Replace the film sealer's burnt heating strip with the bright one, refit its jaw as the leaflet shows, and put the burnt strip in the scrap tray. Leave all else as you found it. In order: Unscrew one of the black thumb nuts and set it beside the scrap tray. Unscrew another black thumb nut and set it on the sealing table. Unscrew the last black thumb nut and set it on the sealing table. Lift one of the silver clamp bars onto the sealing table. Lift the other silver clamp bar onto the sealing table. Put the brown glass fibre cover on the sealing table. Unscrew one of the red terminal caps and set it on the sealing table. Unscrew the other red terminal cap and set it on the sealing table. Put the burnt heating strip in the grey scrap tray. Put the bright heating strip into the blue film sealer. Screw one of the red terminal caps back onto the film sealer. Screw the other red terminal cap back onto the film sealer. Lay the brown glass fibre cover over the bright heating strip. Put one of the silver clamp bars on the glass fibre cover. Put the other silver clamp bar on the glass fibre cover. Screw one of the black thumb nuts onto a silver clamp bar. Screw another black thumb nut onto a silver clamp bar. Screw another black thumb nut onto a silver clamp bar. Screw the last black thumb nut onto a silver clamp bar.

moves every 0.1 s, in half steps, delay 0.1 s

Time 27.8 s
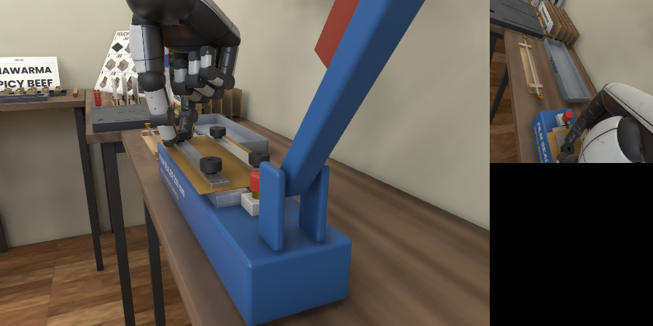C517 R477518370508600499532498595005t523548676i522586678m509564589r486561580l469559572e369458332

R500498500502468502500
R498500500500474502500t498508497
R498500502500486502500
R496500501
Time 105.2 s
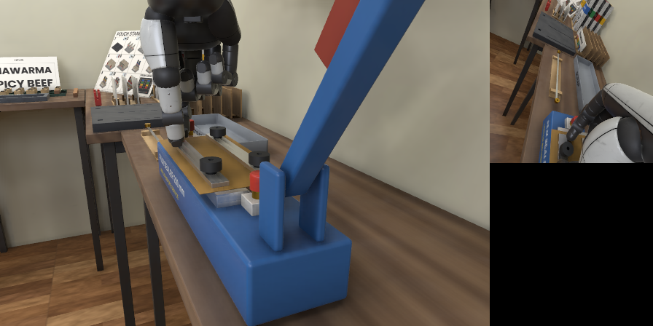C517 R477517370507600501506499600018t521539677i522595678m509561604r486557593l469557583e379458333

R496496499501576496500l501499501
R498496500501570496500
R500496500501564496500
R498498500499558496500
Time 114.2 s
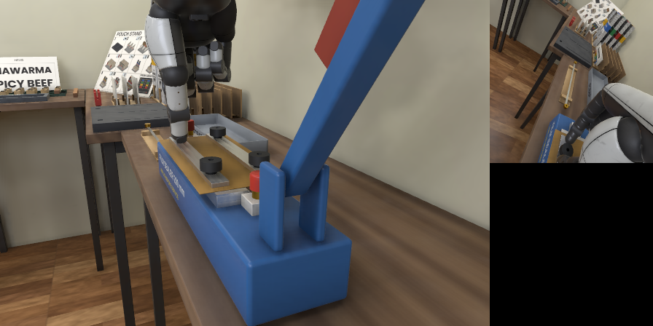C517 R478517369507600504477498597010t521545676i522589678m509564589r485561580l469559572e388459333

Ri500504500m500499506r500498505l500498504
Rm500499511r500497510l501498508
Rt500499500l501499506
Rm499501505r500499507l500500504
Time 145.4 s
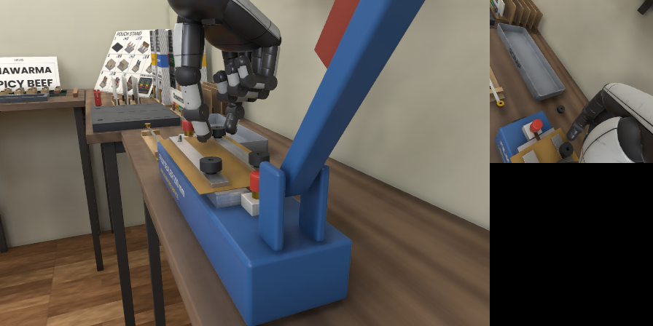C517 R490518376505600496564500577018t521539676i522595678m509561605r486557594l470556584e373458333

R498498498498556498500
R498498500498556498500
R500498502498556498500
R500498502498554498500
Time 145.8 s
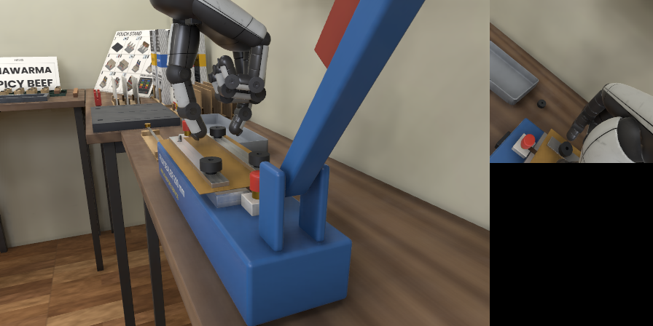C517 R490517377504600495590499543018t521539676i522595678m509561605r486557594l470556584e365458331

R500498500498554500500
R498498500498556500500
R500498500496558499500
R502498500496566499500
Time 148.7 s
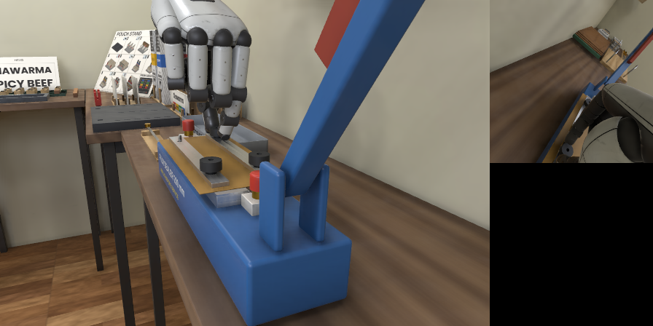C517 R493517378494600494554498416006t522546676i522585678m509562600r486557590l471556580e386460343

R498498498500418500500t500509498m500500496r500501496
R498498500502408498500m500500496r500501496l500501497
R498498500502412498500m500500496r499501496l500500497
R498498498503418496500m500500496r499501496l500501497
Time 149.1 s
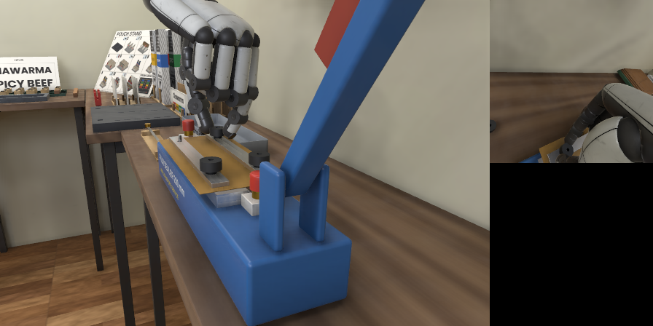C517 R491517379497600491592500460006t522547676i523585678m509562595r486558584l470557576e374458334

R498498498505430497500m500501496r499501497l500501498
R498498498505438497500
R499498496503442496500m500502498r500502498l499501499
R499498496502444498500
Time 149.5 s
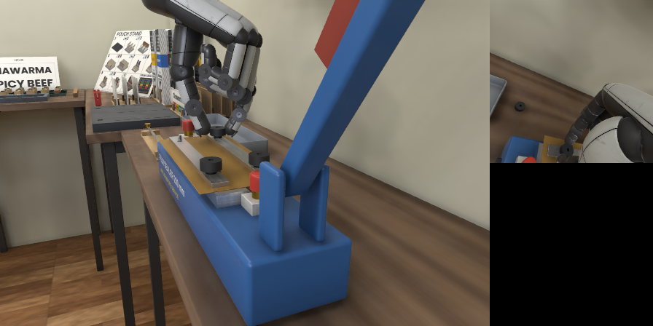C517 R490517378501600492599500511006t522547676i523585678m509563590r486559581l469558573e365458330

R499498496502446498500
R501500496502446498500
R501498496502444498500
R501498496502444500500
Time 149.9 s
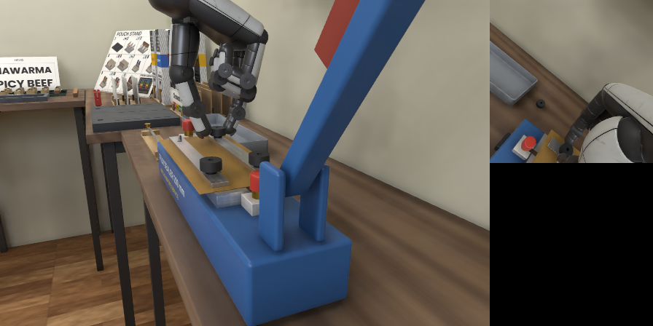C517 R490517377505600493586499550007t523547676i523585678m509564589r486560580l468559573e365458331

R500498498502442500500
R500498498504442501500
R500498498502438500500
R500500498502430502500
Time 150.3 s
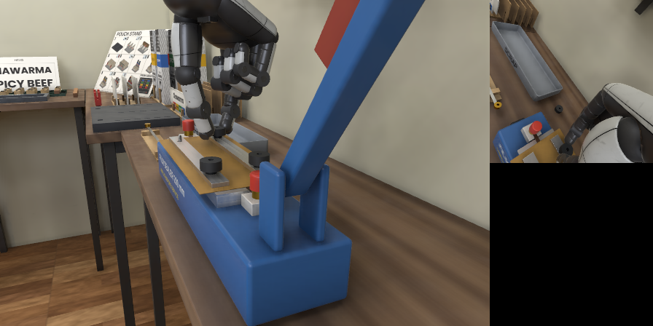C517 R489517376508600496557499582007t523547676i523585678m509564589r486560580l468559573e372458333

R500500498502428502500
R503500496502434502500
R503500496502448502500
R503500496500468502500
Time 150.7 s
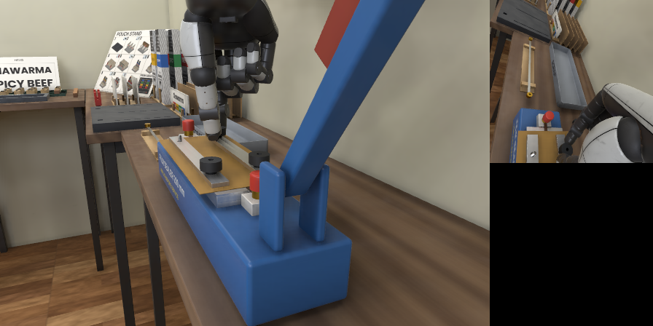C517 R490517375509600501511498599006t523547676i523585678m509564589r486560580l468559573e387459334

R503500496500488502500
Rt498507498m500500499r499501499
hold
Rt498506498i501492498
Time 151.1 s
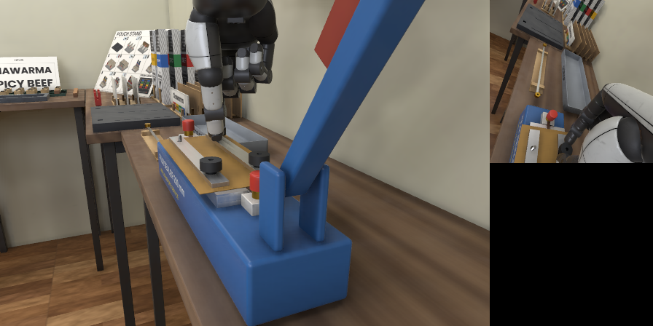C517 R490517375508600502501498600006t523547676i523585678m509564589r486560580l468559573e393461334

Rt499502499i500497499m500500501r501500500
Rt500499500i500501500
Rt500499500i500501500
Rt500498500i500502500
Rt500497500i500502500
Rt500495500i499505500m500499501r499499502l500499501
Rt499495500i499507500m500498507r500498506l501497504
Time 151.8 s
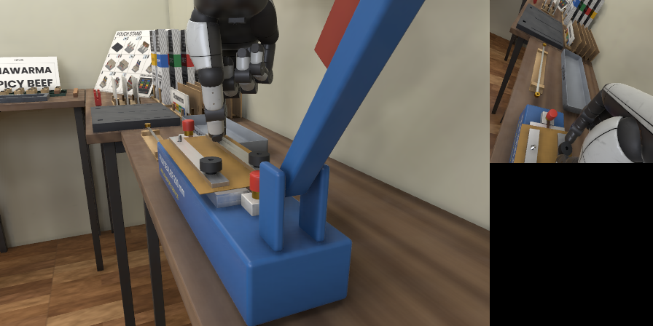C517 R490517375508600502502498600010t523544676i523588678m509564590r486561580l468559572e393461334

Ri499507500m499500507r500498505l501499504
Ri499505500m499500507r500498509l501498507
R498498500t499499500i499501500m500500503
Ri499498500m500500503r500499506l500500504
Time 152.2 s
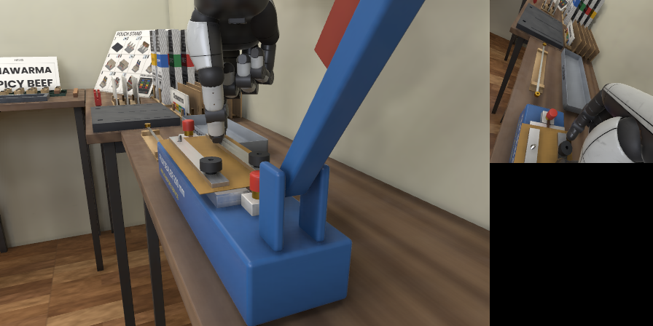C517 R490517375508600501502498600019t522540676i522596678m509563597r486558587l469557578e393461334

R496496499500502500500i500497500m500500503l501500502
R496498499500518500500m500500503r500500502l501500502
R496498499500540500500m500500503l501500502
R496496499500558500500m500500503l500500502
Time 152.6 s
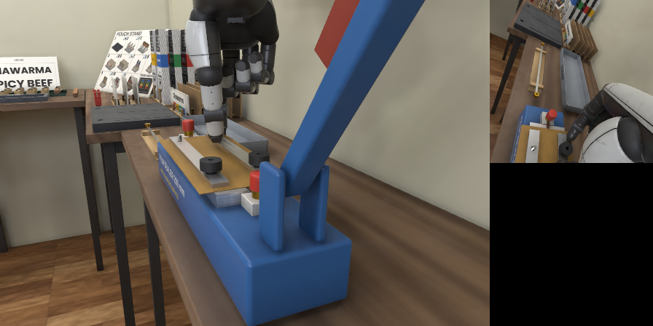C517 R490517375507600501507499600018t522539676i522595678m509562601r486557593l470556583e391460334

R498496500500568498500m500500503
R498498500501570496500m500500503
R498496500501566496500
R498496500499562496500
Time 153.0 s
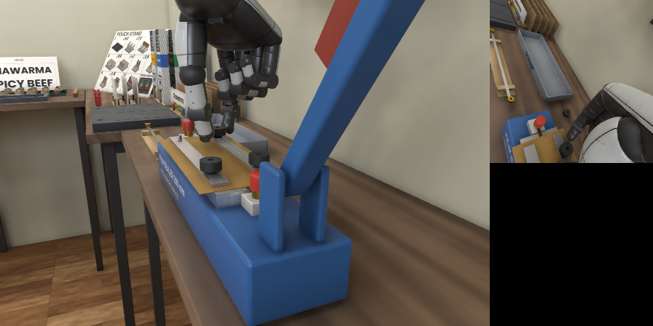C517 R490517376506600497552499586018t522539676i522594678m509562604r486557593l470556584e377458333

R498496498499560496500
R498498500498558498500
R498498500498554498500
R500496500498554498500
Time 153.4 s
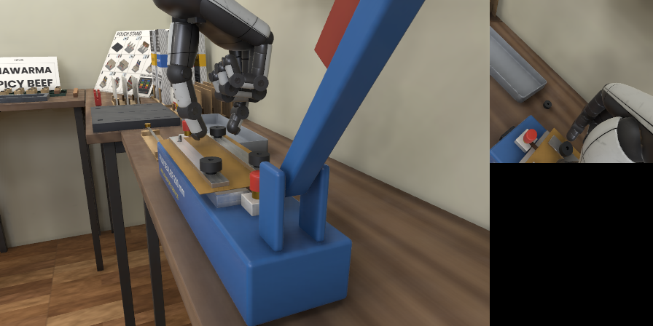C517 R489517377504600495584500554018t522539676i522594678m509562605r486557593l469556584e366458331

R500496500498556498500
R500496500498556498500
R500498500498556498500
R500498500498558498500
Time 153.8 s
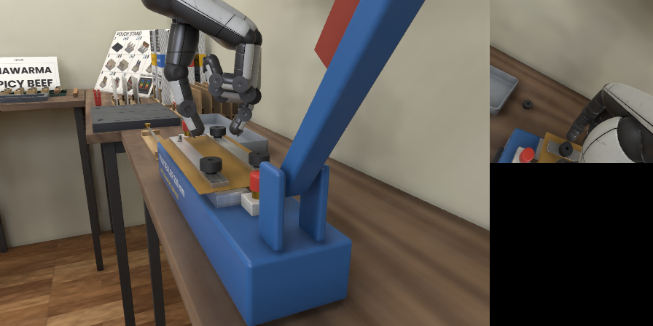C517 R490517377502600493599499516018t522539676i522594678m509562605r486557593l470556584e363458329

R502498500498566500500
R502498498498576502500
R502500498496586501500
R502500500496592501500
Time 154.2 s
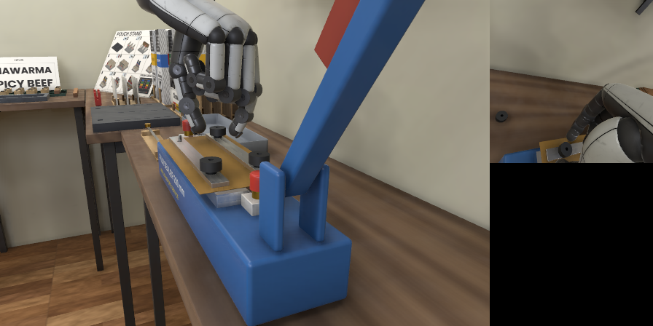C517 R491517378499600494594499466018t522539676i522594678m509562605r486557593l470556584e369458331

R502500502498588502500
R500500502498572502500
R500500500497546504500
R500500500497522504500
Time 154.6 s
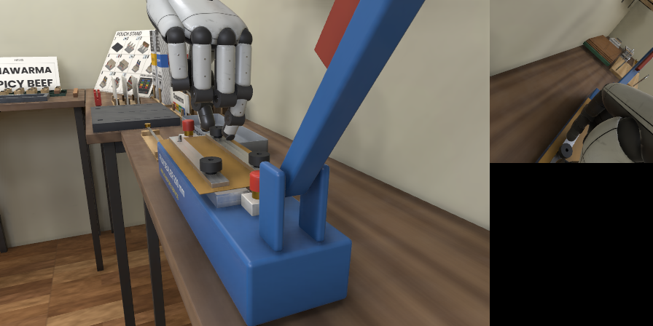C517 R492517378496600495557499418018t522539676i522594678m509562605r486557593l470556584e384459341

hold
hold
hold
Rt500504500i500496500
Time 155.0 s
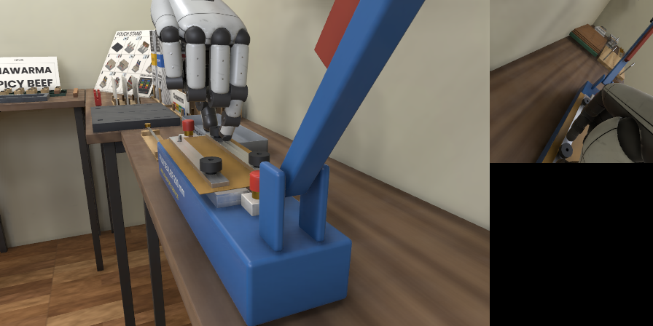C517 R492517378494600495548498412018t522539676i522594678m509562605r486557593l470556584e387460344

hold
Ri500495500
Rt500503500i500495500
Ri500495500
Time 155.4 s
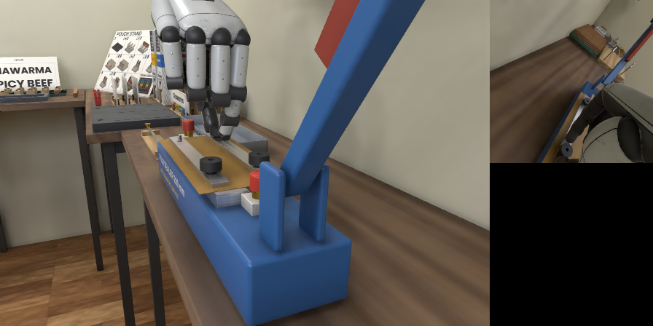C517 R492517378494600495548498413012t522543676i522589678m509562605r486557593l470556584e387460344

Rt499503500i500495500
Rt500503500i500499500
Rt500501500i500497499
Rt500504499i501494498m500500498r500500499l501500499
Rt501508498i502490497m500499495r500500496l501501496
R498500498500490500500t501509498i502490497
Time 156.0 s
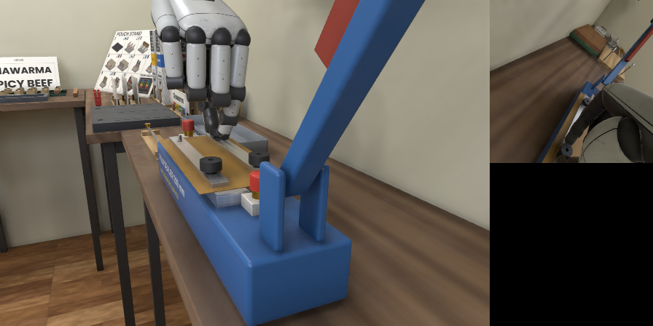C517 R493517378494600495548498413007t522545676i522586678m509562604r486557593l470556584e387460344

R500498500500470500500i502489497m500500495r500500496l501501496
R500498498502446500500i501490497m500500495r500500496l501501497
R498498498502422498500m500500496r500500496l500501497
R498498498502410498500t500509497m500500496r500501496l500500497
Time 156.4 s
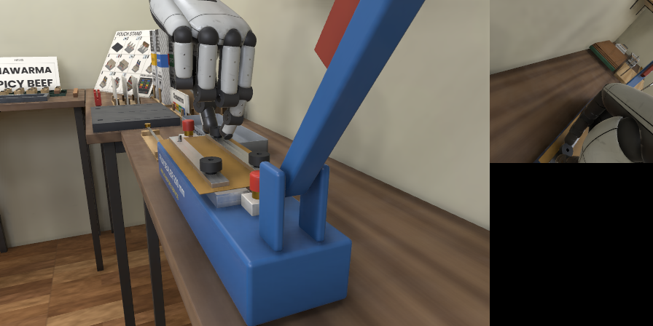C517 R492517378494600493572499431006t522546677i522584678m509562597r486557587l470557578e382459340

R498498498502410498500m500500496r500501496l500500497
R498498498503416496500m500500496r500501496l500501497
R496498497503426496500m500500496r499501497l500501497
R496498497503436496500
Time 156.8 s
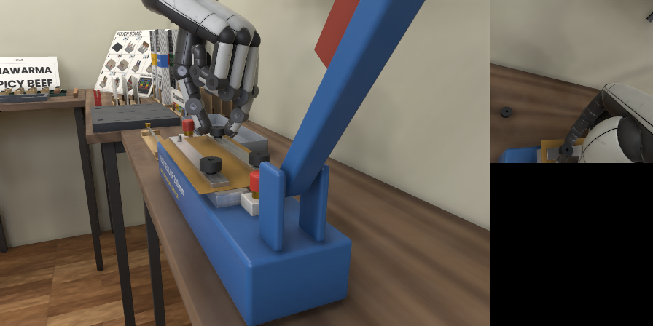C517 R491517378499600491599500488006t523546676i522585678m510562593r486558582l470558574e368458331

R498498498505440497500m500501497r499502498l500501498
R499498496504444499500
R499498496502446498500
R498498498502446498500t498507498m499501500r500502499
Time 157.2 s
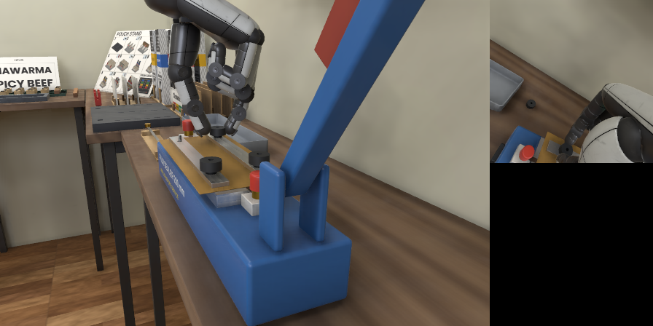C517 R490517378503600492594499533006t523547676i522585678m510563589r486560580l469560572e364458330

R498498498502446500500
R499498496502442500500
R499500496502442500500
R499500496502442500500
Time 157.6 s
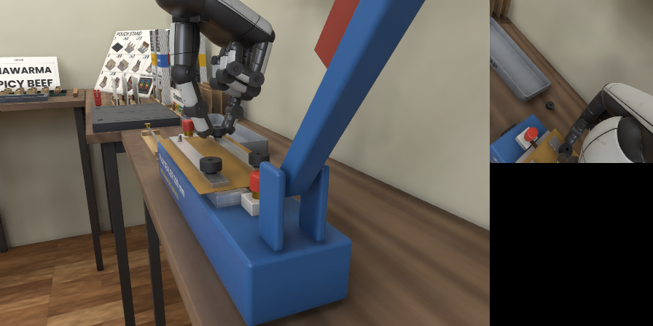C517 R489517377507600494573499569006t523547676i522585678m509564589r486561579l469560572e368458332

R500500498502436502500
R500500498502430502500
R500500498502430502500
R500500498501438504500
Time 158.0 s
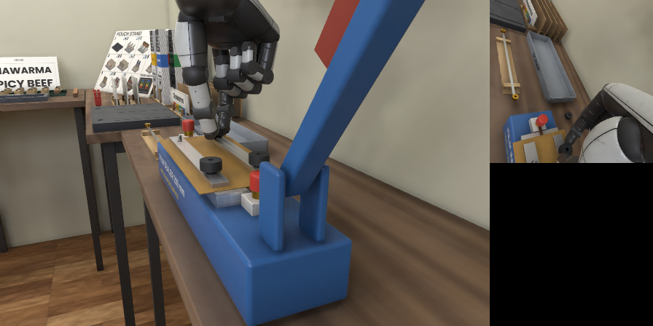C517 R489517376509600498532498595006t522547676i522585678m509564589r486561579l469560572e380458333

R500500498501448504500
R500500498501470504500
R500498498500490502500
R498498498500498502500
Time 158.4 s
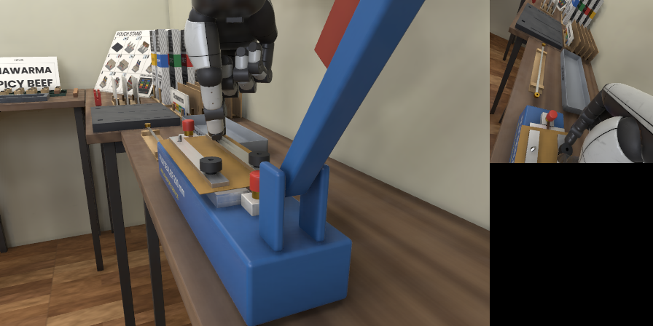C517 R490517375508600502502498600006t522547676i522585678m509564589r486561579l469560572e392460334

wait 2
Rt499505499i501492498
Rt500502500i501497500
Rt500499500i500501500
Rt500499500
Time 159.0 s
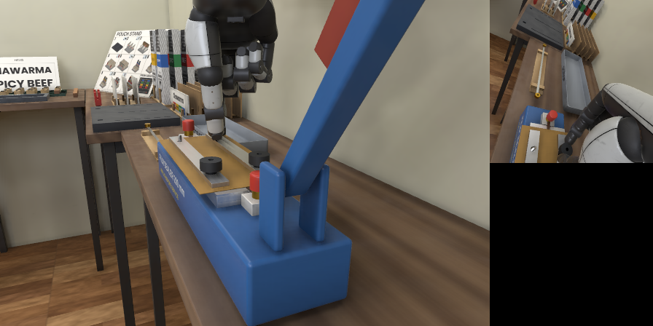C517 R490517375508600502502498600008t522546676i522587678m509564589r486561579l469560572e393461334

Rt500498499i500501499
Rt500497500i500502500
Rt500495500i499506500m500499502r500499502l500499502
Ri499506500m500501505
Rt499497501m500500507r500497508l501497507
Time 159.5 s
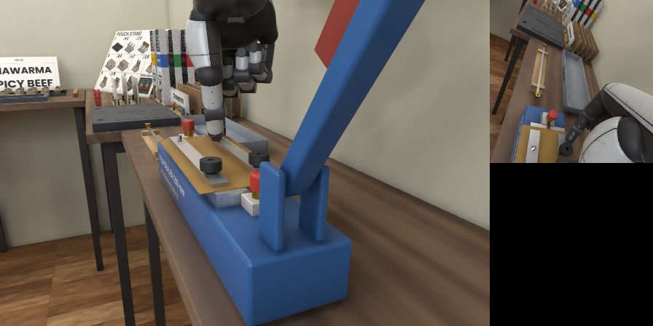C517 R490517375508600502502498600014t522542676i522591678m509563591r486560580l469559573e393461334

Rt499498501m500499505r500498506l501498504
Rm500498509l501498507
Rt500499500r500498505l501499506
R498500498500504500500m500500507
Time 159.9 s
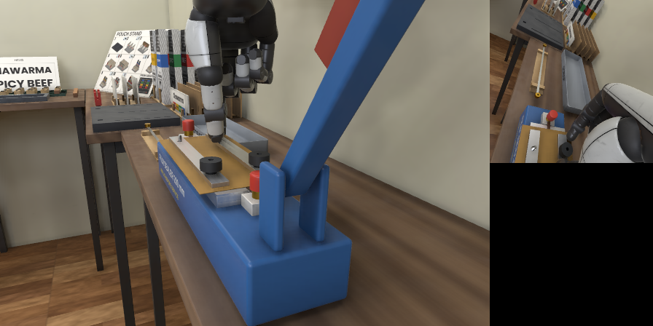C517 R490517375508600502502498600018t521539677i522595678m509562600r486558587l469556580e393461334

R498500498500520500500r500500503
R498498500500540500500r500500502l500500501
R498496500500558498500r500501502
R498498500500570498500r500501502
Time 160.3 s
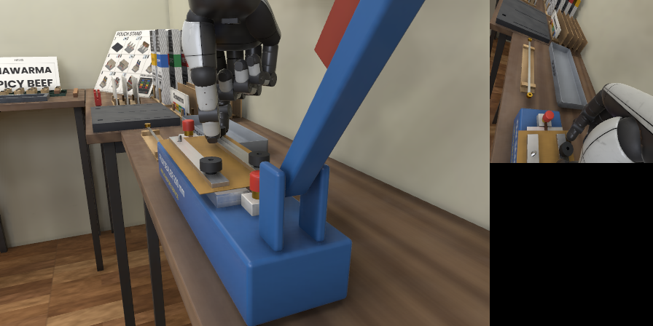C517 R490517375507600500523499597018t521539677i522595678m509562605r486556592l470555584e388460334

R498498500498570498500
R498496500499564496500r500500501
R498496500501562496500
R498496500501560496500
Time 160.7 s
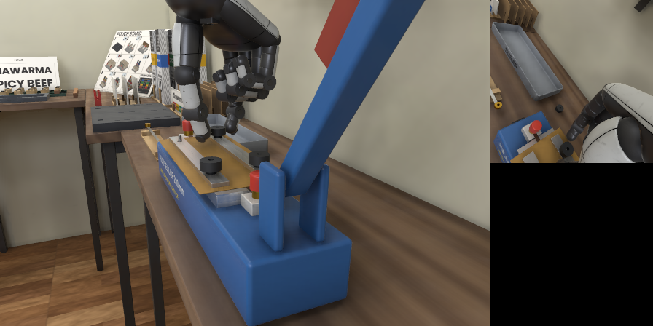C517 R490517376505600496567499574018t521539677i522595678m509562605r486557594l470555584e374458333

R498498500499556496500
R498498500498556498500
R500498500498554498500
R500498500498554498500
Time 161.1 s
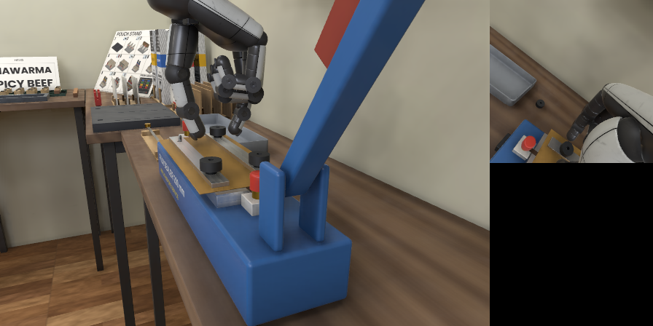C517 R489518377503600494592499539018t521539677i522595678m509562605r486557594l470555584e365458331

R500496500498556498500
R500496500498558500500
R500496500496560499500
R502498498496566499500
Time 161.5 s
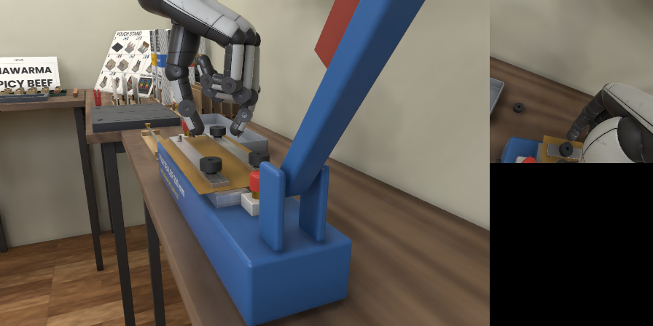C517 R490517378501600494600499497018t521539677i522595678m509562605r486557594l470555584e364458329

R502498500498576500500
R502500500498586502500
R502500500498594502500
R502500500496586501500
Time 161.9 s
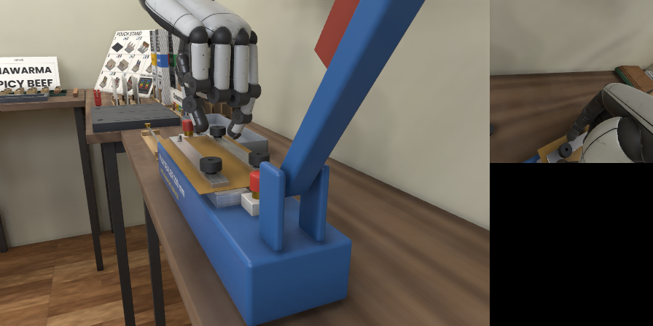C517 R491517378497600494581499442018t521539677i522595678m509562605r486557594l470555584e373458333

R500500500495566503500
R500502500497544504500
hold
R500500498500504502500
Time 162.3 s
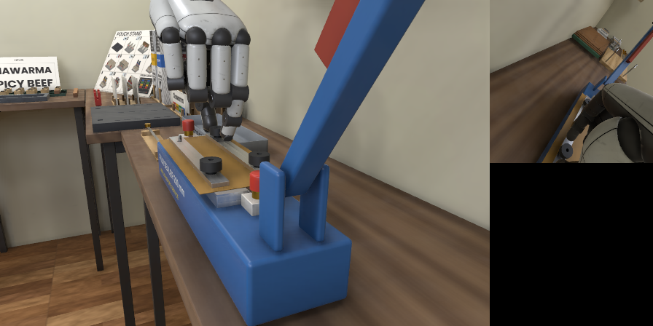C517 R493517378495600495549498413018t521539677i522595678m509562605r486557594l470555584e386460343

hold
hold
Rt500505500i500495500
hold
Rt500504500i500495500
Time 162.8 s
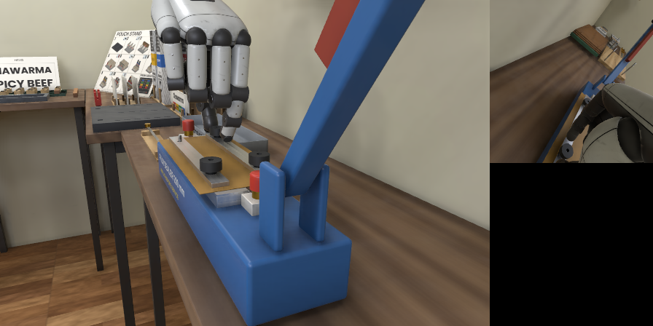C517 R493517378494600495549499413016t521540677i522593678m509562605r486557594l470555584e387460343

Rt500504500i500495500
Rt500504500i501495500
Rt500499500i501495500
Ri501495500
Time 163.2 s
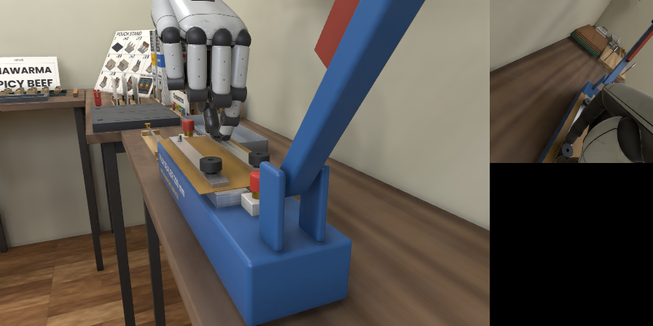C517 R493517378494600495549499413009t522545677i522587678m509562605r486557594l470555584e387460343

Rt500504499i500497499r500500499
Rt500509498i500494497m500500497r500501497l501501497
Rt501512497i501491496m500499495r500500496l501501496
R498498500500490500500m500500495r500500496
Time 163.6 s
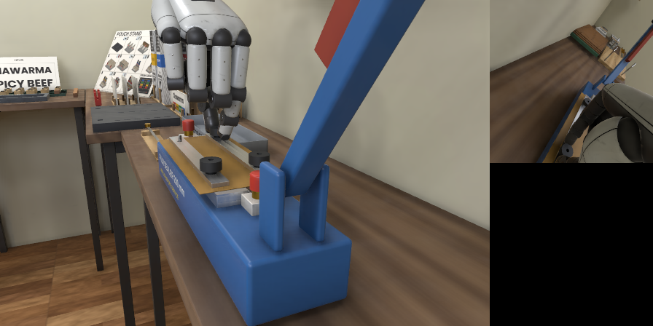C517 R493517378494600495549499413007t521545676i522585678m509562603r486558592l470556582e387460343

R498498500500470500500m500500495r500500496l501501496
R498498498500444500500t500509498m500500496r500500496
R496498497500420500500m500500496r500501496l500501497
R496498497502408498500m500500496r499501496l500500497
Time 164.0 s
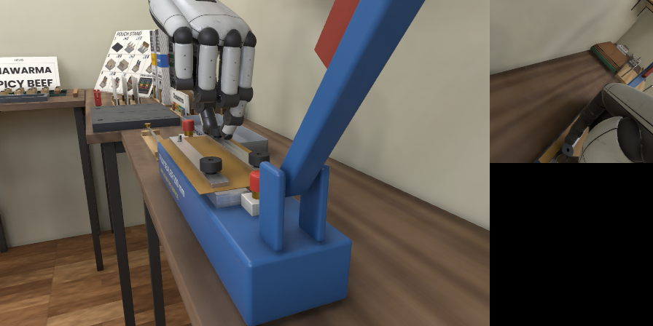C517 R492517378495600493573499431006t522546676i522585677m509562597r486557587l471557578e382459339

R496496497503410496500m500500496r499501496l500501497
R498496498503418496500m500500496r500501496l500501497
R498498498503430496500t498508498m500500496r500501497l500501497
R499498496502438498500
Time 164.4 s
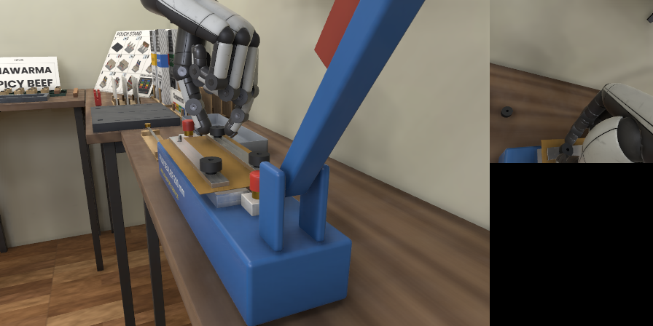C517 R491517378499600491599500489006t523547676i522585677m510563592r486559582l470559574e368458331

R498498498502440498500i502490498m500502498r499502498l500501499
R498498498504442499500
R499498496504444499500
R499498496502446498500
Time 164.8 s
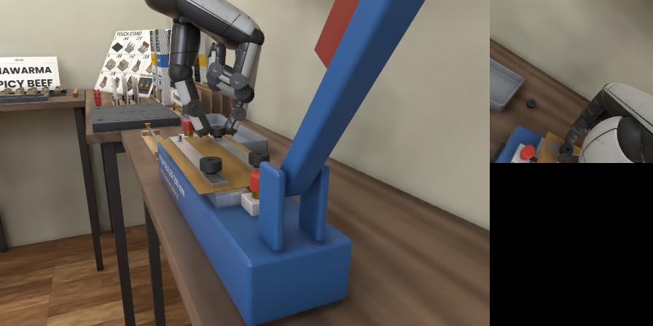C517 R490517378503600492594500533007t522547676i523586678m510564589r486560580l469560572e364458330

R498498498502446498500
R500500498504444501500
R500500498504442501500
R500500498502442500500
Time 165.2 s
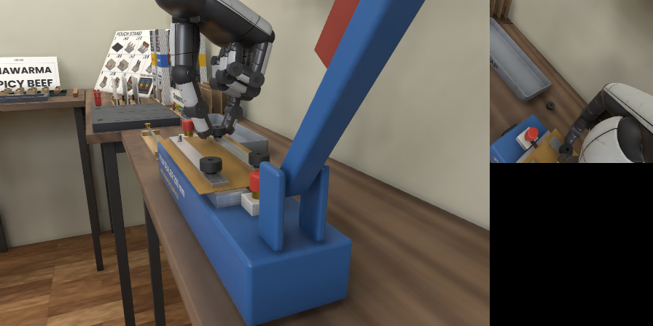C517 R489517377507600495573499569007t522547676i523585678m510564589r485560580l469560572e368458332

R501500496502436500500
R501500496502430502500
R501500496502430502500
R501500496499436504500
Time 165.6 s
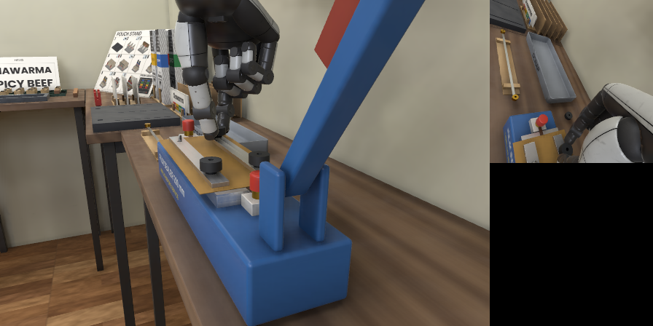C517 R489517376509600499532498595007t522547676i523585678m510564589r485560580l469560572e380458333

R501500496499448504500
R500500498500470502500
hold
hold
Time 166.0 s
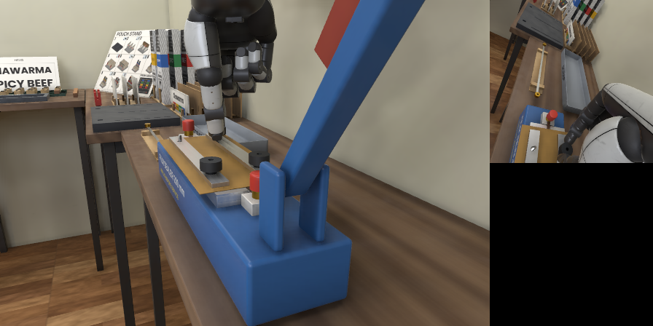C517 R490517375509600502501498600006t522547676i523585678m510564589r485560580l469560572e392460334

Rt499505498i501492497
Rt499502499i500497499
Rt500499500i500501500
Rt500499500i500501500
Rt500498500i500502500
Rt500497500i500502500
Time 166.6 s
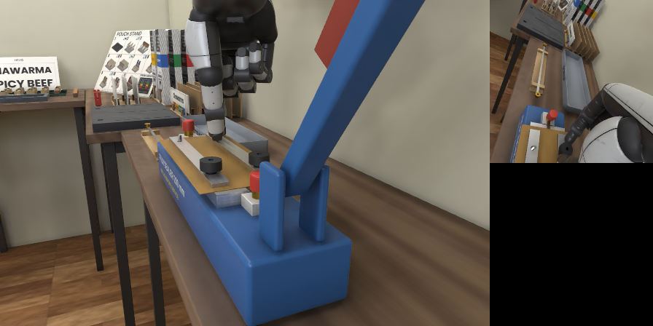C517 R490517375508600501501498600008t522546676i523587678m510564589r485560580l469560572e393461334

R498498498t500494500i499506500m500499502r500499502l500499502
Ri499508500m499501505r501496504l500500504
Ri499505500m499499507r500498508l500498505
Ri499501500m500498511r500499506l501497508
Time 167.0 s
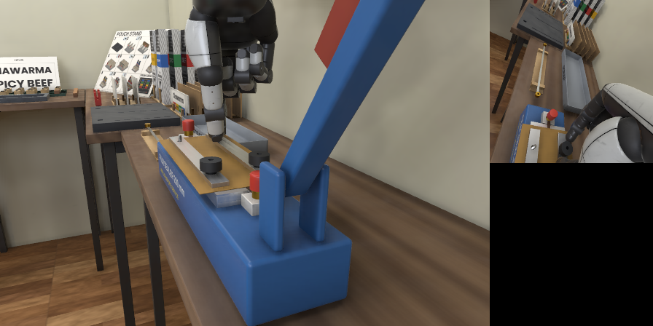C517 R490517375508600501502499600017t522541676i522593678m509564592r486558582l468559574e393461334

Rt500499501r500500504
Rm500500503r500500503l501500502
R498498500500504500500m499500503r500500503l501500502
R498498500500520500500r500500503
